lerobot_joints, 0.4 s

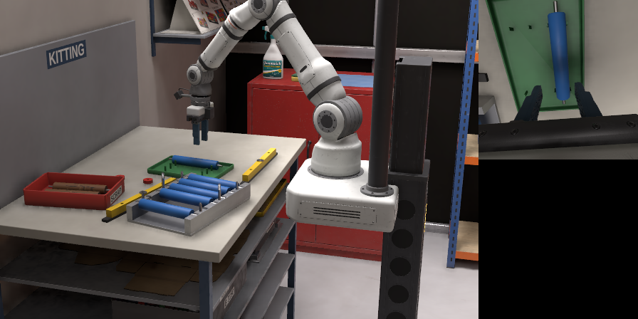R joints 23 34 104 1 42 -15, 551 -202 109, 1 1 -100, -14 -99 -1, 48. Torso joints 548. Base. Camera -233 2004 780, 27 -91 -30, -96 -28 0
{"j1.pos": 22.6, "j2.pos": 33.7, "j3.pos": 104.0, "j4.pos": 0.9, "j5.pos": 42.0, "j6.pos": -15.1, "grip.pos": 43, "t1.pos": 548.5, "forward.pos": 0.0, "left.pos": 0.0, "turn_left.pos": 0.0}

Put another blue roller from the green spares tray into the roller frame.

{"j1.pos": 23.7, "j2.pos": 37.5, "j3.pos": 105.5, "j4.pos": 0.4, "j5.pos": 36.6, "j6.pos": -15.7, "grip.pos": 43, "t1.pos": 548.5, "forward.pos": 0.1, "left.pos": 0.0, "turn_left.pos": 0.0}
